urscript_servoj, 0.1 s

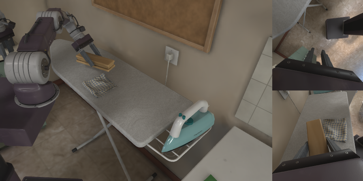R joints -5 75 40 -34 88 128, 516 -296 958, -28 -58 -77, -90 43 0, 69. L joints -11 25 108 0 46 -98, 414 117 1021, 0 -1 -100, -95 33 0, 30. Torso joints 722. Camera -498 -547 1554, 79 2 -62, 4 -100 2
servoj([-0.0831, 1.3012, 0.6982, -0.5913, 1.5441, 2.2393]) # right
rq_move(94) # right
servoj([-0.1922, 0.4443, 1.8894, 0.0069, 0.8051, -1.7150]) # left
rq_move(186) # left
set_torso([0.722])

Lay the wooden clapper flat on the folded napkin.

servoj([-0.0253, 1.2919, 0.7143, -0.5184, 1.6200, 2.3727]) # right
rq_move(117) # right
servoj([-0.1921, 0.4432, 1.8915, 0.0064, 0.8029, -1.7148]) # left
